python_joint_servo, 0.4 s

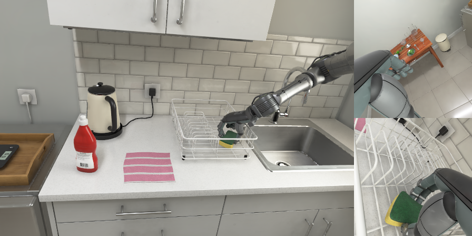R joints -43 64 126 5 -64 81, 249 -648 57, -6 -14 -99, 72 -69 6, 42, tips 18 24 148, 28 85 150, 7 84 149, -12 49 74, -25 47 67. L joints 21 136 124 119 -53 37, 446 406 618, 0 0 -100, -100 0 0, 114, tips 18 13 147, 25 -124 148, 5 -124 149, -15 -125 145, -33 -123 122. Torso joints 927. Camera 668 255 603, -16 -88 -44, -99 14 9
right.servo_j([-0.745, 1.120, 2.197, 0.092, -1.118, 1.422])
right.gripper.move(0.042)
right.move_thumb(0.018, 0.024, 0.148)
right.move_index(0.028, 0.085, 0.150)
right.move_middle(0.007, 0.084, 0.149)
right.move_ring(-0.012, 0.049, 0.074)
right.move_little(-0.025, 0.047, 0.067)
left.servo_j([0.362, 2.378, 2.155, 2.079, -0.921, 0.637])
left.gripper.move(0.114)
left.move_thumb(0.018, 0.013, 0.147)
left.move_index(0.025, -0.124, 0.148)
left.move_middle(0.005, -0.124, 0.149)
left.move_ring(-0.015, -0.125, 0.145)
left.move_little(-0.033, -0.123, 0.122)
torso.move(0.927)

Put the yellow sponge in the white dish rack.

right.servo_j([-0.740, 1.099, 2.188, 0.084, -1.113, 1.406])
right.gripper.move(0.023)
right.move_thumb(0.018, 0.034, 0.147)
right.move_index(0.028, 0.080, 0.149)
right.move_middle(0.008, 0.079, 0.148)
right.move_ring(-0.012, 0.050, 0.069)
right.move_little(-0.025, 0.049, 0.062)
left.servo_j([0.363, 2.378, 2.156, 2.078, -0.921, 0.638])
